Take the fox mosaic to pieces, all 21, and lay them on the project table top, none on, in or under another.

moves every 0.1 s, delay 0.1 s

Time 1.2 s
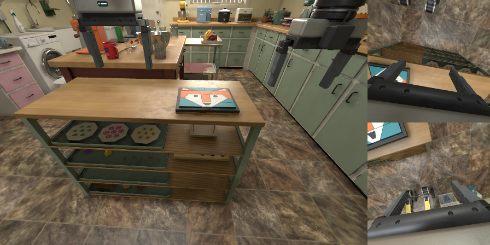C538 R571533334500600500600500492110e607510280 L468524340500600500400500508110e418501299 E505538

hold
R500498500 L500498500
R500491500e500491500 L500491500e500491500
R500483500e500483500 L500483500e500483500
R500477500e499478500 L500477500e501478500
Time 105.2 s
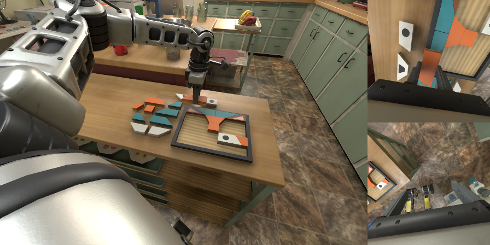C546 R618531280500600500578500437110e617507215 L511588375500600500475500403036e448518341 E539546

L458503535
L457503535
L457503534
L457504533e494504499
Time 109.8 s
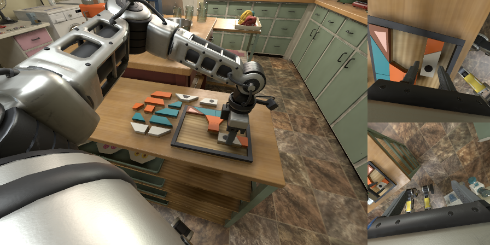C546 R618530280500600500578500437110e617507215 L542596330500600500475500403047e475517341 E539546

L500511500
hold
L500500500500500499500
hold
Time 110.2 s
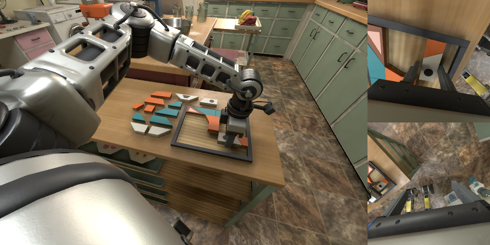C546 R618530280500600500578500437110e617507215 L542600330500600500475500403047e475520342 E539546

hold
L500499500500500500480
hold
hold
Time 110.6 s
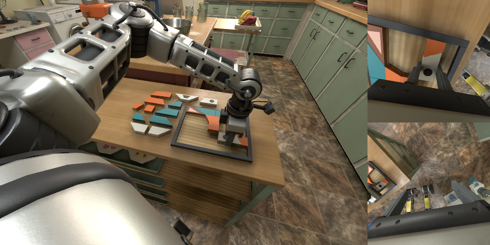C546 R618530280500600500578500437110e617507215 L542600330500600500475500403036e475520342 E539546

hold
L500499500
L500494500
L499487499
L499478500
L497472501e493484499
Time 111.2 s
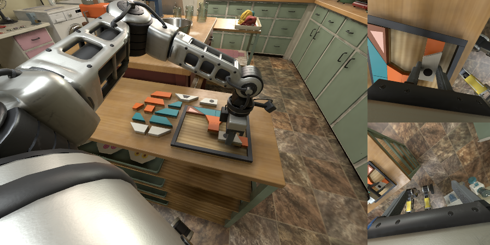C546 R618530280500600500578500437110e617507215 L541596330501600500475500403036e473517342 E539546

L485473503e482484500
L470480505e468488501
L456490509
L449498511
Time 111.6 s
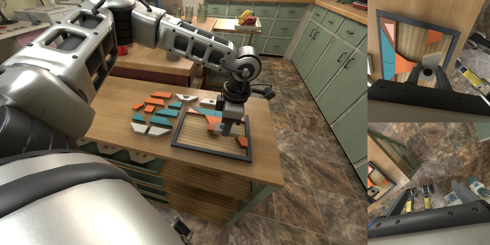C546 R618531280500600500578500437110e617507215 L533586332501600500475501403036e460512342 E539546

L446503511
L445503511
L445504512
L446504512
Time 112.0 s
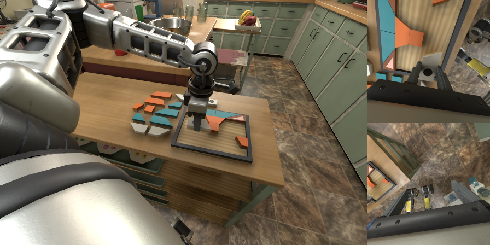C546 R618531280500600500578500437110e617507215 L512587336501600500475500403036e441515340 E539546

L446504513
L445503513
L444503513
L445503512
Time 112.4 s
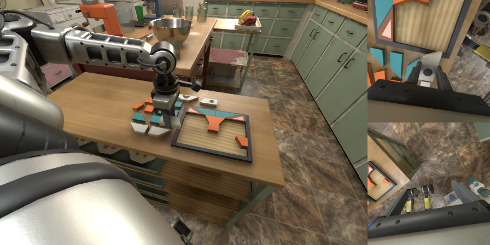C546 R618531280500600500578500437110e617507215 L488589342501600500475500403036e417523329 E539546

L445502511
L445501511e469522460
L446502512e475522462
L447504513e482521466
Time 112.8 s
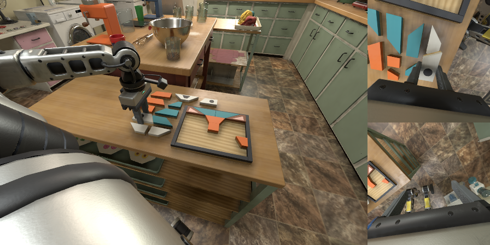C546 R618531280500600500578500437110e617507215 L461589347501600500475500403036e398535308 E539546

L446505512
L448509510
L463520507
L480529505e498503493
